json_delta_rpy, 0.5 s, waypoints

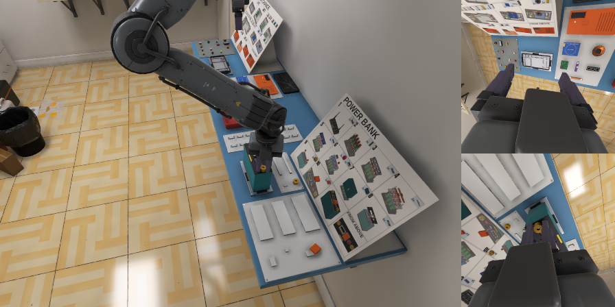R 47 -324 946, 0 1 -100, -81 58 0, 18. L 325 330 1114, 20 30 -93, -41 -84 -36, 94. Base. Camera -316 -783 1622, 32 60 -73, 88 -48 0

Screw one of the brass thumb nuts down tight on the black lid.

{"right": {"position": {"x": 0.2, "y": -1.2, "z": 0.1}, "rotation": {"roll": -0.1, "pitch": 0.0, "yaw": -19.8}, "grip": 0.11}, "left": {"position": {"x": -0.1, "y": -0.7, "z": -0.2}}, "base": {"forward": -0.2, "left": 0.3, "turn_left": 0.0}}
